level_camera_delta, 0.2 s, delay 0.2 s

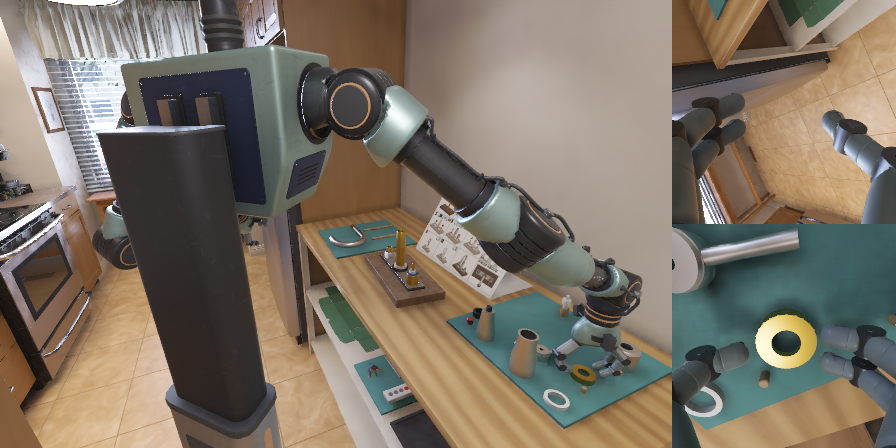R 537 611 562, -1 100 1, 100 1 -9, 51, tips 0 -34 132, 12 34 133, -12 34 133. L -312 468 1125, 17 72 68, -22 70 -68, 60, tips 0 39 145, 12 -38 147, -12 -38 146. Base. Camera 1498, -2 37 93, 100 5 0

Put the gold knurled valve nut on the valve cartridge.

R500508500500500500501t500500500i500500500m500500500 L500500500t500500500i500500500m500500500 B500500500
